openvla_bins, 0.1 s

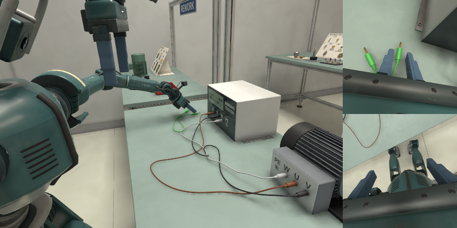R -105 -83 427, 6 92 38, 2 38 -93, 110. L 118 -22 1197, 72 53 45, 31 34 -89, 26. Base. Camera 469, -6 -92 -38

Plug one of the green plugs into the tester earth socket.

128 128 128 128 128 128 255 129 129 129 128 128 128 61 128 128 128
